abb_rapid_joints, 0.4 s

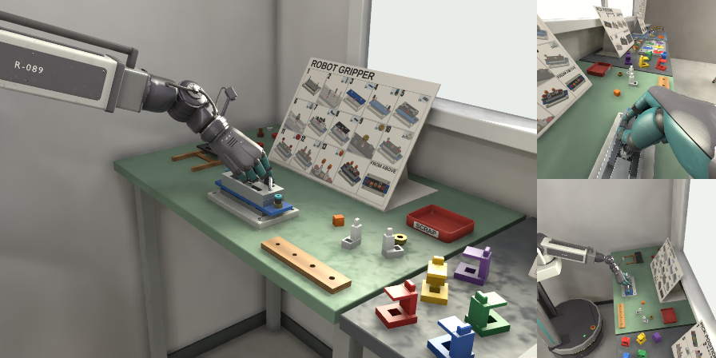R joints 26 70 33 -47 -43 122, 573 -345 83, 55 -13 -82, -30 -95 -5, 0, tips 15 37 122, 15 65 123, 7 33 70, -8 28 65, -17 31 57. Torso joints 708. Base. Camera -331 -993 529, 76 53 -38, 58 -82 0
MoveAbsJ [25.7,70.2,32.8,-46.5,-43.1,121.8], vmax, fine, tool0;
g_MoveTo 0.0;
Set_thumb [15.1,37.5,122.0];
Set_index [15.3,64.9,122.6];
Set_middle [6.7,32.5,70.1];
Set_ring [-8.1,28.3,64.9];
Set_little [-17.1,31.4,56.7];
Set_torso [708.0];
Set_base [0.0,0.0,0.0];

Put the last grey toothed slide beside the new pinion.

MoveAbsJ [25.7,70.3,32.9,-46.5,-43.1,121.8], vmax, fine, tool0;
g_MoveTo 8.9;
Set_thumb [15.1,27.1,121.6];
Set_index [14.5,71.5,122.7];
Set_middle [6.7,34.5,75.1];
Set_ring [-7.8,29.3,70.7];
Set_little [-18.1,32.4,60.7];
Set_base [0.2,0.1,0.0];
